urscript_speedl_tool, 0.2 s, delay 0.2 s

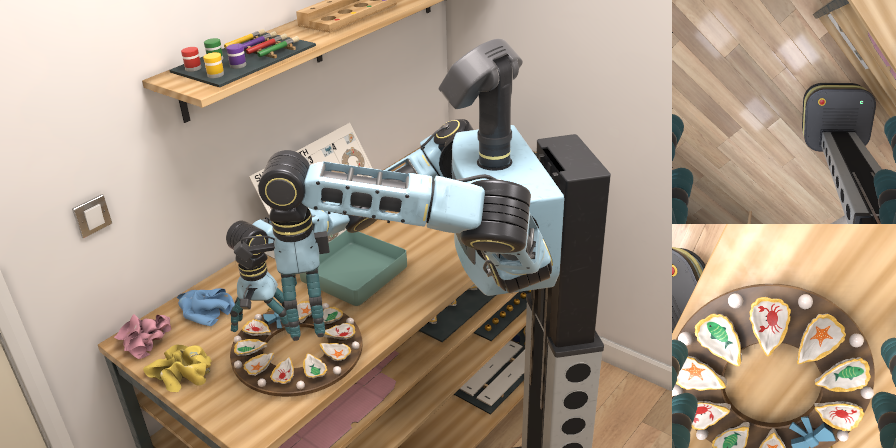R -271 1049 1307, 0 100 0, -99 0 17, 112, tips 18 -64 131, 19 64 131, -19 64 131, -19 -64 131. L -123 718 934, 0 100 0, -9 0 100, 112, tips 19 66 131, 19 -66 131, -19 -66 131, -19 66 131. Base. Camera 1242, -5 53 85, 99 10 0

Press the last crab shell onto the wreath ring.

speedl(in_tool([0.000, 0.000, 0.000, 0.00, 0.00, 0.00]), a=5) # right
rq_move(1) # right
set_thumb([0.000, 0.000, 0.000]) # right
set_index([0.000, 0.000, 0.000]) # right
set_middle([0.000, 0.000, 0.000]) # right
set_ring([0.000, 0.000, 0.000]) # right
speedl(in_tool([0.000, 0.000, 0.000, 0.00, 0.00, 0.00]), a=5) # left
rq_move(0) # left
set_thumb([0.000, 0.000, 0.000]) # left
set_index([0.000, 0.000, 0.000]) # left
set_middle([0.000, 0.000, 0.000]) # left
set_ring([0.000, 0.000, 0.000]) # left
set_base([0.000, 0.000, 0.00])
